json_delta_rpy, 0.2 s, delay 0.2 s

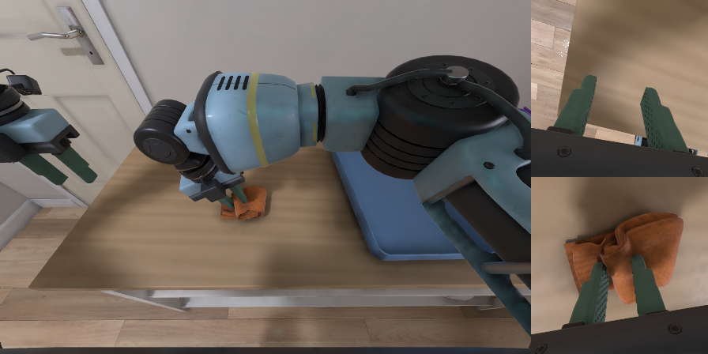R 474 69 793, 7 -33 -94, 19 -92 34, 24. L 461 361 891, 0 0 -100, 8 -100 0, 45. Base. Head 0 49. Camera 241 0 1139, 66 0 -75, 0 -100 0

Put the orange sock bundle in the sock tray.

{"right": {"position": {"x": 0.5, "y": 1.5, "z": 1.5}, "rotation": {"roll": -0.4, "pitch": 0.0, "yaw": 0.0}, "grip": 0.25}}
